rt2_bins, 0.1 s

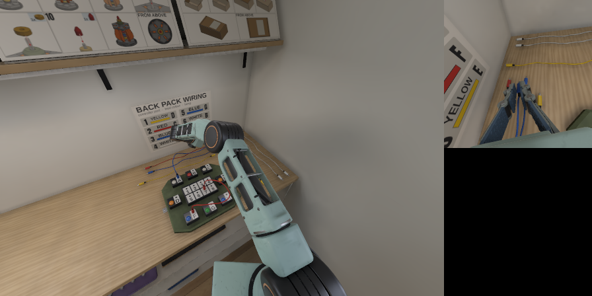R 724 246 71, 57 -46 -68, -63 -77 -2, 11. Head 2 42. Camera 3 138 683, 74 3 -67, 4 -100 0

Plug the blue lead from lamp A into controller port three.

0 118 128 135 141 140 130 255 128 128
